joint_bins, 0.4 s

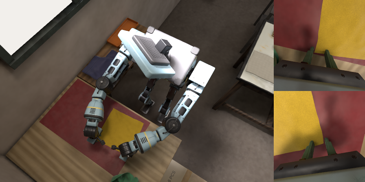R joints 108 6 -81 32 78 -86 -69, 681 -154 13, -2 0 -100, 100 7 -2, 36. L joints 105 2 -73 39 69 -90 -52, 657 84 13, -2 0 -100, -100 -6 2, 37. Torso joints 380. Base. Camera 770 235 1364, -37 -24 -90, -54 84 0

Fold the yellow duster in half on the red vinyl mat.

128 128 128 128 128 128 128 70 128 128 128 127 128 128 127 71 128 128 128 128
